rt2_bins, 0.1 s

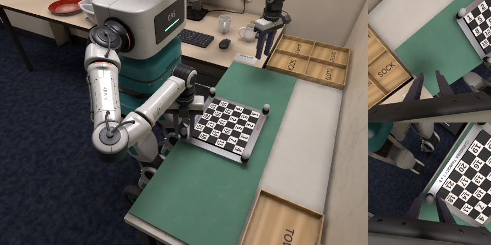R 285 -181 55, -1 -1 -100, 91 41 -1, 41. L 424 326 147, 0 0 -100, -49 -87 0, 40. Base. Camera 586 -760 788, -32 62 -72, 89 45 -1

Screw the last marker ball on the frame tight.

0 128 128 128 128 128 128 182 128 128 128 128 128 128 175 128 128 128
